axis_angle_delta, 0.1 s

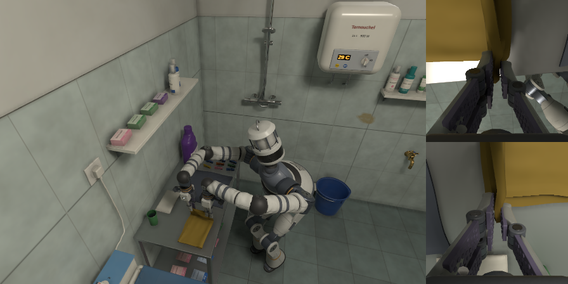R 531 -129 797, -7 7 -100, 77 64 -1, 7. L 457 -46 786, -1 0 -100, -77 -63 1, 8. Camera 829 726 1895, -38 -72 -59, -87 49 -3

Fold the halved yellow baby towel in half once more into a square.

right position: 3.4 2.9 0.1; rotation: 0.49 -0.86 -0.12 4.5; gripper: 0.4
left position: 3.5 2.9 -0.3; rotation: 0.68 -0.71 0.16 0.3; gripper: 0.7
